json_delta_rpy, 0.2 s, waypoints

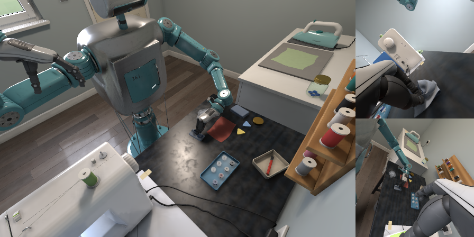R 310 -360 452, 0 0 -100, 50 87 0, 96, tips 15 -12 123, 21 106 124, 4 106 125. L 497 33 26, -2 -48 -88, 3 88 -48, 0, tips 15 -39 125, 16 -53 126, 7 -45 63. Camera 841 -398 693, -53 46 -71, 72 69 -9

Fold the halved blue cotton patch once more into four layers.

{"right": {"position": {"x": 0.2, "y": 0.1, "z": -0.3}, "rotation": {"roll": 0.3, "pitch": 0.1, "yaw": -0.2}, "thumb": {"thumb_x": 0.0, "thumb_y": 0.1, "thumb_z": 0.0}, "index": {"index_x": 0.0, "index_y": -0.1, "index_z": 0.0}, "middle": {"middle_x": 0.0, "middle_y": -0.1, "middle_z": 0.0}}, "left": {"position": {"x": -0.4, "y": 12.7, "z": -0.1}, "rotation": {"roll": 9.7, "pitch": -0.3, "yaw": 0.0}, "grip": 0.20, "thumb": {"thumb_x": 0.0, "thumb_y": 15.6, "thumb_z": -0.5}, "index": {"index_x": -1.1, "index_y": -17.7, "index_z": -0.3}, "middle": {"middle_x": 0.0, "middle_y": 1.0, "middle_z": 7.0}}}
